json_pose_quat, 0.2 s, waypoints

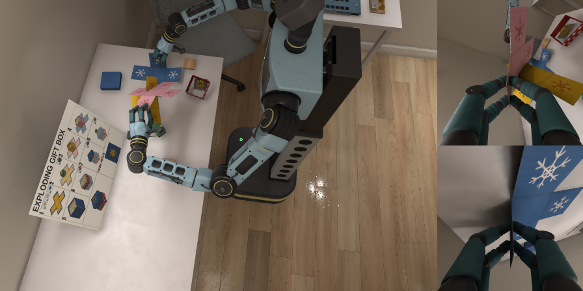R 595 -214 841, 47 30 -83, -4 95 32, 0, tips 19 -4 130, 19 6 131, -19 5 131, -19 -5 131. L 550 138 1029, 15 -98 -13, -35 7 -93, 0, tips 19 3 129, 19 -7 131, -19 -5 130, -19 5 130. Base. Camera 220 677 2118, 3 -37 -93, -99 -13 2
{"right": {"position": [0.595, -0.214, 0.841], "rotation": [0.242, 0.017, 0.957, 0.161], "gripper": 0.000, "thumb": [0.019, -0.004, 0.130], "index": [0.019, 0.006, 0.131], "middle": [-0.019, 0.005, 0.131], "ring": [-0.019, -0.005, 0.131]}, "left": {"position": [0.550, 0.138, 1.029], "rotation": [0.061, 0.184, -0.730, 0.656], "gripper": 0.000, "thumb": [0.019, 0.003, 0.129], "index": [0.019, -0.007, 0.131], "middle": [-0.019, -0.005, 0.130], "ring": [-0.019, 0.005, 0.130]}, "base": [0.000, 0.000, 0.000]}

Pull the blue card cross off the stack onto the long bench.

{"right": {"position": [0.595, -0.209, 0.842], "rotation": [0.246, -0.002, 0.965, 0.085], "thumb": [0.020, 0.023, 0.111], "index": [0.019, -0.032, 0.098], "middle": [-0.020, -0.035, 0.097], "ring": [-0.020, 0.034, 0.097]}, "left": {"thumb": [0.019, -0.019, 0.115], "index": [0.019, 0.029, 0.103], "middle": [-0.019, 0.029, 0.103], "ring": [-0.019, -0.026, 0.107]}}
